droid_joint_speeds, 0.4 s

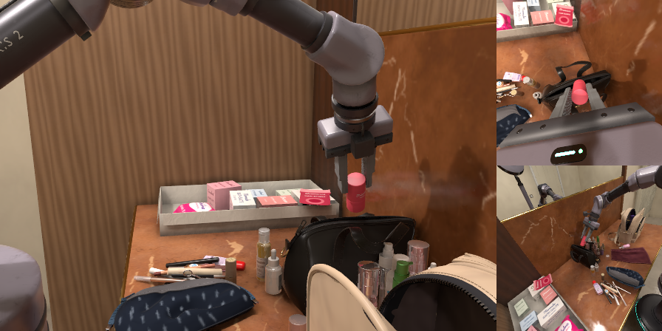R joints -7 45 70 19 57 66, 666 192 232, 26 46 -85, 96 -11 24, 33. Torso joints 120. Camera 325 -524 443, 19 95 -23, 98 -20 0

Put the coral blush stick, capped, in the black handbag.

[0.18, 0.22, 0.14, 0.89, 0.12, -0.84, 0.79, 0.000]
